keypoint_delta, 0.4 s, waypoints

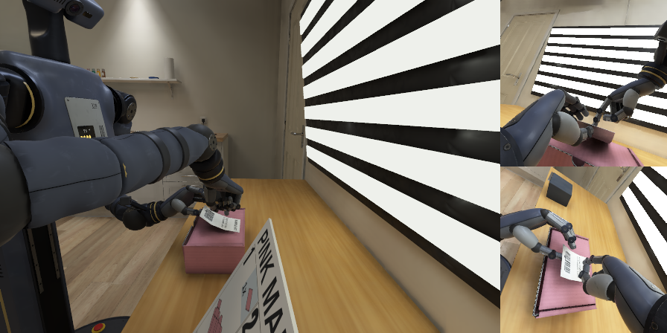R -75 257 535, -4 100 -7, 45 9 89, 0, tips 33 78 95, 29 110 122, 5 41 64, -10 38 58, -22 37 54. L -119 253 614, 89 16 -42, -40 69 -60, 20, tips 15 -29 125, 20 -64 125, 4 -63 125, -12 -64 122, -28 -66 109. Base. Camera 376, 0 22 98, 100 -2 0

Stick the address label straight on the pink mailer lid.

R490506502500500499500500499t500499500i500500500m500500500r500500500l500500500 L502500501496514502497523497t500500499i500499500m500500500r500500500l500500499 B500500500
